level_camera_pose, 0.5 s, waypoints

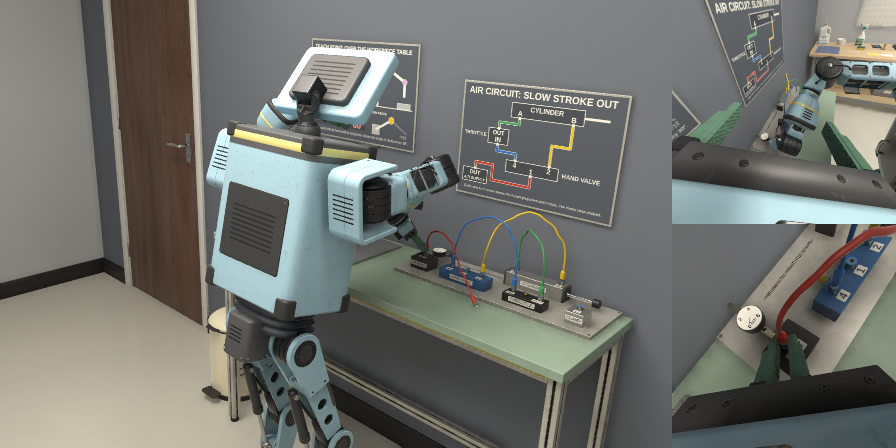R 311 731 2034, 66 75 2, 3 0 -100, 13. L 65 313 2085, 87 32 -38, -47 26 -85, 110. Base. Camera 812, 1 31 95, 100 -2 0
R578683758566575502503500400013 L516578771587532462453526415110 B500500500

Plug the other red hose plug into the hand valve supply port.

R577682758566575502504500400030 L516578771587532463454527416110 B499500500
